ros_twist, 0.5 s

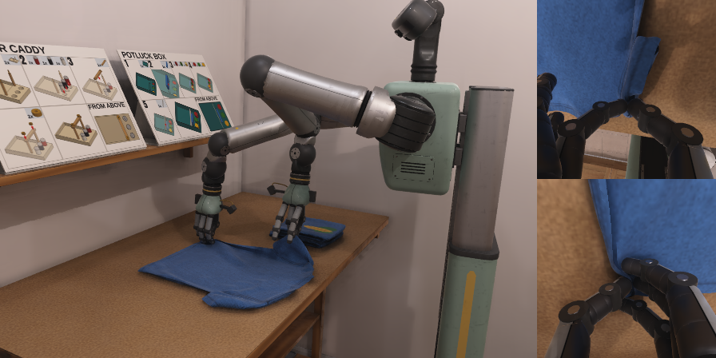R 661 30 825, 8 2 -100, 14 99 3, 0, tips 0 -4 144, 23 4 145, 0 14 148, -23 -6 143. L 368 56 892, 2 14 -99, -13 -98 -14, 0, tips 0 11 144, 23 -78 145, 0 -6 144, -23 -77 145. Base. Camera -13 1366 1363, 33 -92 -22, -94 -34 4

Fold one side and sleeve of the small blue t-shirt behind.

right_twist: {linear: {x: 0.004, y: 0.032, z: 0.044}, angular: {x: -0.04, y: -0.19, z: 0.00}}
right_gripper: {position: 0.000}
right_thumb: {thumb_x: 0.000, thumb_y: 0.000, thumb_z: 0.000}
right_index: {index_x: 0.000, index_y: 0.000, index_z: 0.000}
right_middle: {middle_x: 0.000, middle_y: -0.002, middle_z: 0.001}
right_ring: {ring_x: 0.000, ring_y: 0.000, ring_z: 0.000}
left_twist: {linear: {x: 0.010, y: 0.077, z: 0.031}, angular: {x: -0.04, y: 0.00, z: 0.00}}
left_gripper: {position: 0.000}
left_thumb: {thumb_x: 0.000, thumb_y: 0.000, thumb_z: 0.000}
left_index: {index_x: 0.000, index_y: 0.000, index_z: 0.000}
left_middle: {middle_x: 0.000, middle_y: 0.000, middle_z: 0.000}
left_ring: {ring_x: 0.000, ring_y: 0.000, ring_z: 0.000}
cmd_vel: {linear: {x: 0.000, y: 0.000}, angular: {z: 0.000}}
